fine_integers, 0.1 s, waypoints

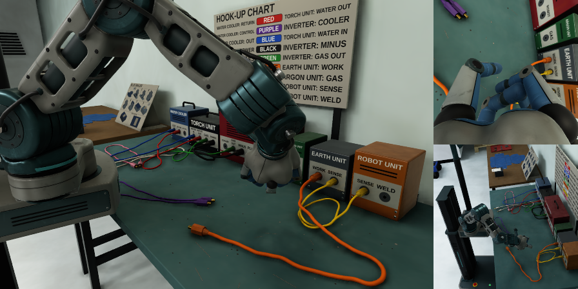R 482 -244 118, 41 54 -74, 80 -60 1, 26, tips 0 -23 158, -12 0 129, 0 22 157, 23 0 97. Base. Camera 88 -726 391, 45 85 -28, 88 -47 -2
48225,-24384,11752,-23793,-11993,-9332,2575,0,-2251,15766,-1232,0,12947,0,2224,15726,2348,0,9700,0,0,0

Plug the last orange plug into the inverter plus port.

43064,-25665,10745,-19978,-16046,-7967,2552,0,-2222,15794,-1250,0,12932,0,2220,15729,2396,0,9868,27,0,11
